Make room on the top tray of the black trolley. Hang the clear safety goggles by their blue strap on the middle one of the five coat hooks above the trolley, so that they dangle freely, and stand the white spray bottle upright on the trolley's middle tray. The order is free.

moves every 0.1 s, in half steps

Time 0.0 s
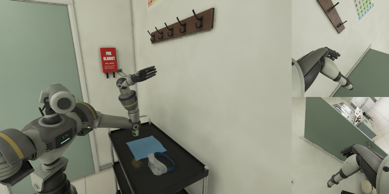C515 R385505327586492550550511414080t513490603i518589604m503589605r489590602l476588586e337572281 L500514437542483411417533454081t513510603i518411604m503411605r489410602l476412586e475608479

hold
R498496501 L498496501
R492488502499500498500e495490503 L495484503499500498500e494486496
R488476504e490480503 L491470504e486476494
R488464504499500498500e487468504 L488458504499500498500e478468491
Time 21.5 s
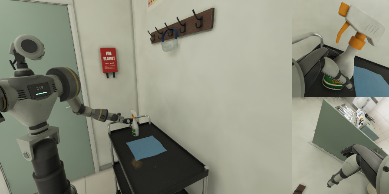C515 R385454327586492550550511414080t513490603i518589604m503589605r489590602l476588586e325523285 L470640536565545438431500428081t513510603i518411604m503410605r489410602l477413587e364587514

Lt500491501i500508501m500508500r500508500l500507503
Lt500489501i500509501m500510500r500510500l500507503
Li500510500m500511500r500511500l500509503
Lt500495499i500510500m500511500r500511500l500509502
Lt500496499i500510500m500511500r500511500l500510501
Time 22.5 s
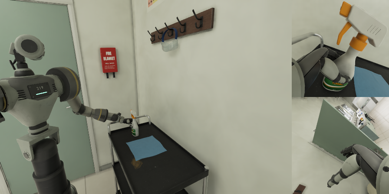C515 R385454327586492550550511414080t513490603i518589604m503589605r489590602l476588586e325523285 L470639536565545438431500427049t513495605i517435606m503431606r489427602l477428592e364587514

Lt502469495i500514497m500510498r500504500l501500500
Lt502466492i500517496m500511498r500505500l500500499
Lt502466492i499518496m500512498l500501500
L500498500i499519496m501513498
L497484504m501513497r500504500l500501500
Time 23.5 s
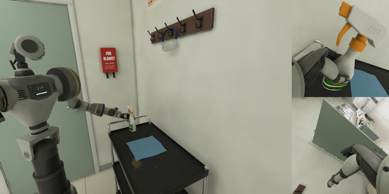C515 R385454327586492550550511414080t513490603i518589604m503589605r489590602l476588586e325523285 L462626536563545437429500429044t512492605i517437605m503433605r489431602l477429592e352576519

L406484464499512498500t504466491r501505499l500501500e420488464
L404492460499512498500
L404496460500512500500
L404498460498512501500
L404498460498512501500
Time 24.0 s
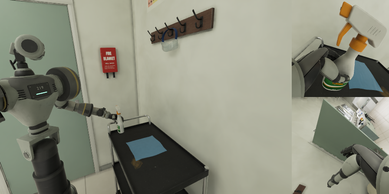C515 R385454327586492550550511414080t513490603i518589604m503589605r489590602l476588586e325523285 L437624526556545431423500437044t512491605i517437605m503433605r490431602l477430592e332572509

L404498460500512500500e439486448
L404498460499512498500e444486445
L404500460499510498500
L405506462500508500500t505466491m500512497l500501500
L407518466
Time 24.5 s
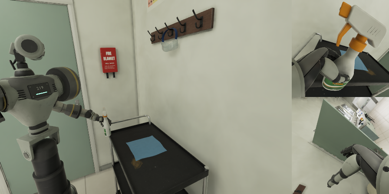C515 R385454327586492550550511414080t513490603i518589604m503589605r489590602l476588586e325523285 L411625515550545426417500444044t512491605i517437605m503433605r490431602l477430592e317567495

L417542476500494500500
L431566487500482500500e485518447
L453582499497474499500e502526468
L471586510498470501500e513530485
L485580514501470502500e518532491
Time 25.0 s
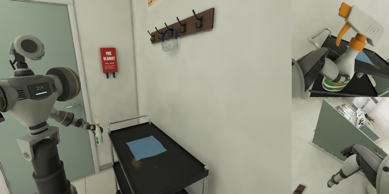C515 R385454327586492550550511414080t513490603i518589604m503589605r489590602l476588586e325523285 L396642513562544435428500431043t514491605i517437605m503433605r490432602l477431592e315571484

L490568512500474500500e520530495
L493552508500480500500e517524498
L495538507501484502500e513518503
L498520505
Lt502467491r500504500
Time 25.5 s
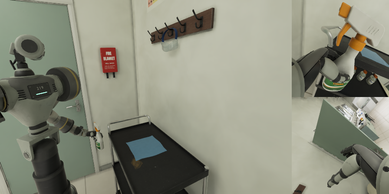C515 R385454327586492550550511414080t513490603i518589604m503589605r489590602l476588586e325523285 L395656516572545447441500420043t514491605i517437605m503433605r490432602l477431592e319577483

hold
hold
hold
L498498501
R500506500e498506501 L498504501e499500507
R499518498e498518501 L500514500e497508517
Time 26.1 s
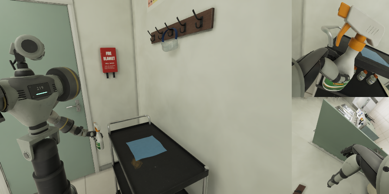C515 R385455327586492550550511414080t513490603i518589604m503589605r489590602l476588586e325524285 L395656516572545447441500420043t513491605i517437605m503433605r489432602l477431592e319577484

R499530498e498532501 L500528500e497518521
R500542500e504542498 L497540499e501528520
R504554498e521552494 L496550502e507536519
R505554497e521552494 L498550501e508536516
R505546497e508544498 L500542500e506534513
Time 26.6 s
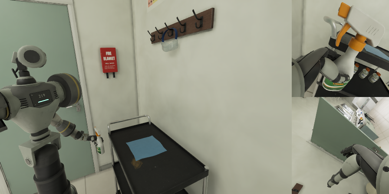C515 R385467327586492550550511414080t513490603i518589604m503589605r489590602l476588586e328535284 L394668516572545447440500420043t513491605i517437605m503433605r489432602l477431592e320586489

R504542498e502540499 L498538501e504530509
R501544497501500502500e502540499 L496540500e506530508
R504544498e502540499 L498540501501500502500e508530507
R505542497e504540498 L500538500e510530506
R504544498e507542496 L500540500e513532505
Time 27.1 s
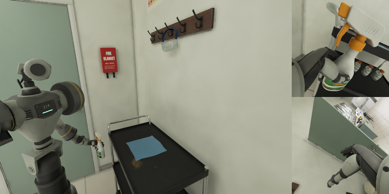C515 R386478326586493550550512414080t513490603i518589604m503589605r489590602l476588586e329546284 L394679516571546447440500420043t513491605i517437605m503433605r489432602l477431592e322594491

R501548497e511546495 L500544500e518534505
R499546498e511544495 L500544500e521534505
R500542500e511540495 L500542500e522532505
R496538502e509536496 L500538500e523530506
R492530502e502530499 L502530499e521524505
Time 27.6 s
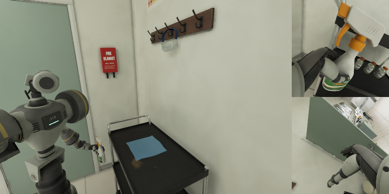C515 R386490326586493550550512414080t513490603i518589604m503589605r489590602l476588586e332558283 L394690516571546447440500420043t513491605i517437605m503433605r489432602l477431592e328604492

R490518503499500498500e495520503 L502518499499500498500e517514507
R490504503 Le510508506
L500500500
hold
hold
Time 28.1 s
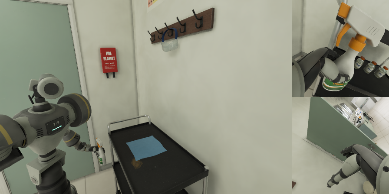C515 R384492327586492550550511414080t513490603i518589604m503589605r489590602l476588586e331560283 L394693516572545447440500420043t513491605i517437605m503433605r489432602l477431592e331606493

hold
L508510485500494500500
L514524471500486500500t502467491m501512497
L523538451499480503500
L531546440499476503500
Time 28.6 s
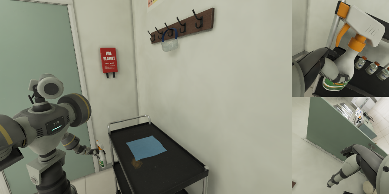C515 R385492327586492550550511414080t513490603i518589604m503589605r489590602l476588586e331560283 L398698510576545453448499415043t512491604i517437605m503433605r489431602l477431592e330610486

L536554429499472503500e505554424
L540558427499470503500e514552429
L550556435499470503500e525552443
L564552453499474503500e538554459
L575536485499484503500e543546492
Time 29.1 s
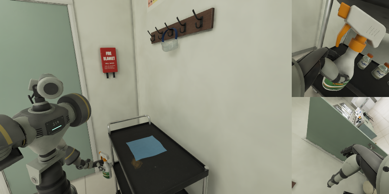C515 R385492327586492550550511414080t513490603i518589604m503589605r489590602l476588586e331560283 L411713494585546474471498404043t512491604i517437605m503433605r489431602l477431592e335625470

L580518514e543534519
L582508535500498500500e545530527
L583504537
L582502540
L581504538
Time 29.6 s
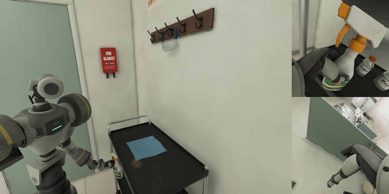C515 R385492327586492550550511414080t513490603i518589604m503589605r489590602l476588586e331560283 L433716501585546476474497403043t512491604i517437605m503433605r489431602l477431592e348633475

L577510538
L568518533
L550528524t504468492
L532534515
L518534509
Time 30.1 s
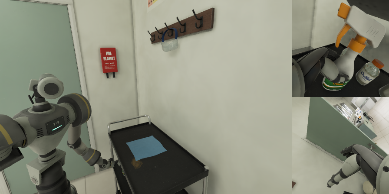C515 R385492327586492550550511414080t513490603i518589604m503589605r489590602l476588586e331560283 L448722509585546476474497403043t512491604i517437605m503433605r489431602l477431592e364640480

L512528507
L505516502
L501504502
hold
hold
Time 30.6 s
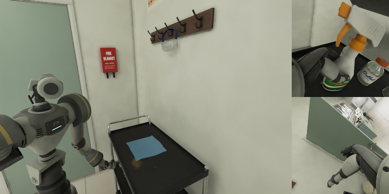C515 R385492327586492550550511414080t513490603i518589604m503589605r489590602l476588586e331560283 L450726510585546476474497403043t513491604i518437605m503434605r489432602l477431592e369642481

Lt502475495i499513497m501508498
L497502499t500491499i500505499m500503499r500501500
L496502500t500501500i500499500m499500500r500499500
Lm500499500l500499500
L496502502i500499500m500499500r500499500l500498500
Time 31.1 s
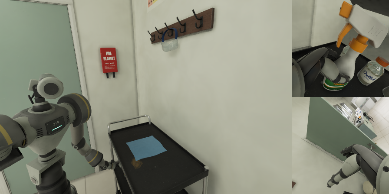C515 R385492327586492550550511414080t513490603i518589604m503589605r489590602l476588586e331560283 L450727510585546476474497403047t513494604i518436605m503433605r489431602l477431592e369642481

L496500502t500499500i500499500m500498500r500498500l500498500
L496500502t500501500i500497500m500497500r500496500l500497500
L496500500t499504500i500492500m500494500r500493500l500494499
L494498501t499506500i500489500m500491500r500491500l500492498
L492498502t499507500i500488500m500490500r500490500l500491496
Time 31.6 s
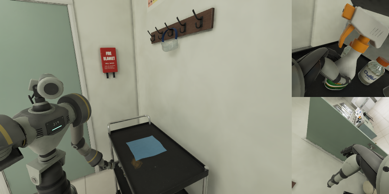C515 R385492327586492550550511414080t513490603i518589604m503589605r489590602l476588586e331560283 L448726510585546476474497403061t513499605i518426606m503424605r489422602l477422590e368641481

L488498504t500507500i500489500m500489500r500489500l500492496
L479496506t500508500i500490500m500489500l499492496
L459492511t500507499i500494500m500491500r500494500
L436488516i500495499m500495500r500496500
L423484516m500499499
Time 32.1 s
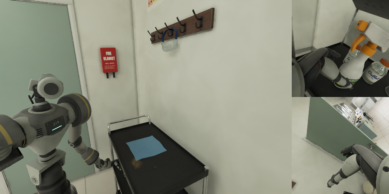C515 R385492327586492550550511414080t513490603i518589604m503589605r489590602l476588586e331560283 L440725513585547476475497403081t513508604i518414605m503411606r489411602l477413586e362638483

L417482512m500501500
L417480508r500501500
L419480504
L429482501
L439486499
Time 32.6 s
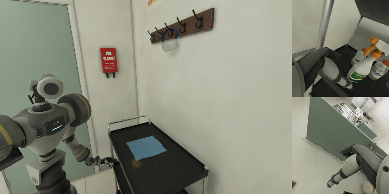C515 R385492327586492550550511414080t513490603i518589604m503589605r489590602l476588586e331560283 L419720514585547476475497403081t513509604i518412605m503412605r489411602l476413586e349630485

L455488500
L467490501
L482496500
hold
hold
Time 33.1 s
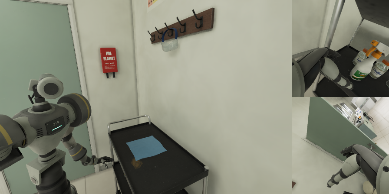C515 R385492327586492550550511414080t513490603i518589604m503589605r489590602l476588586e331560283 L411718514585547476474497403081t513509604i518412605m503412605r489411602l476413586e345627485

hold
hold
hold
hold
hold
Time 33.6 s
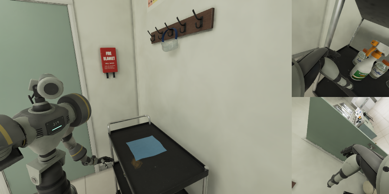C515 R385492327586492550550511414080t513490603i518589604m503589605r489590602l476588586e331560283 L411718514585546476474497403081t513509604i518412605m503412605r489411602l476413586e345627485

hold
hold
hold
hold
hold
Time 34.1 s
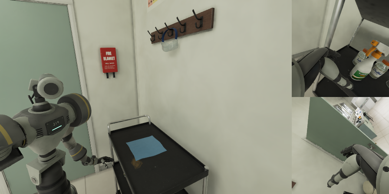C515 R385492327586492550550511414080t513490603i518589604m503589605r489590602l476588586e331560283 L411718514585546476474497403081t513509604i518412605m503412605r489411602l476413586e345627485

done
